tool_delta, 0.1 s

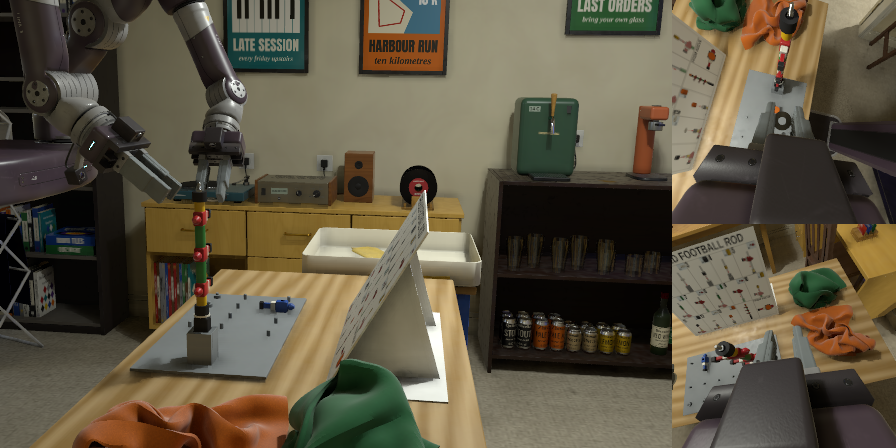R -249 150 981, 77 61 -17, -22 0 -98, 26. L -224 189 1205, -4 77 -64, -100 0 6, 26. Base. Camera 466, 0 20 98, 100 -2 0

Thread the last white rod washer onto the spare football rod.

R500500500 L554493499498501503492 B500500500
